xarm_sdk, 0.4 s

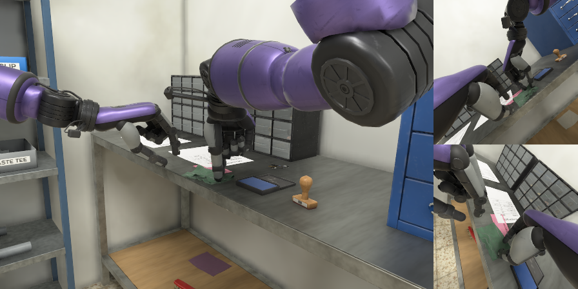R 617 -405 907, 1 0 -100, 100 -7 1, 8, tips 27 60 217, 27 111 219, 11 76 128, -17 71 114, -37 68 103. L 625 -241 951, 33 -50 -80, -43 68 -60, 8, tips 26 -57 218, 28 -107 219, 11 -76 130, -17 -71 116, -37 -68 104. Camera -349 -502 1207, 97 11 -22, 11 -99 1
right.set_servo_cartesian([617.5, -405.0, 906.9, 179.4, -0.2, 85.8])
right.set_gripper_position(40)
right.move_thumb(26.7, 59.8, 217.2)
right.move_index(27.2, 111.4, 219.2)
right.move_middle(10.9, 76.2, 128.2)
right.move_ring(-17.2, 70.7, 113.7)
right.move_little(-37.0, 68.4, 102.5)
left.set_servo_cartesian([624.6, -240.7, 951.4, -143.4, 0.6, -147.1])
left.set_gripper_position(43)
left.move_thumb(26.4, -56.9, 218.0)
left.move_index(27.6, -106.8, 219.3)
left.move_middle(11.0, -76.2, 129.5)
left.move_ring(-17.1, -70.6, 115.8)
left.move_little(-37.1, -68.5, 104.4)

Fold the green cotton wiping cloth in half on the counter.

right.set_servo_cartesian([617.2, -405.7, 904.1, 179.3, -0.2, 85.8])
right.set_gripper_position(46)
right.move_thumb(26.4, 58.8, 217.5)
right.move_index(26.8, 110.6, 218.6)
right.move_middle(10.7, 76.5, 128.4)
right.move_ring(-17.3, 70.8, 113.3)
right.move_little(-36.9, 68.7, 102.3)
left.set_servo_cartesian([629.8, -228.9, 964.5, -143.9, 0.2, -147.9])
left.set_gripper_position(42)
left.move_thumb(26.2, -57.3, 218.0)
left.move_index(27.4, -106.8, 219.2)
left.move_middle(10.9, -76.2, 129.7)
left.move_ring(-17.2, -70.7, 116.1)
left.move_little(-36.6, -68.5, 104.4)
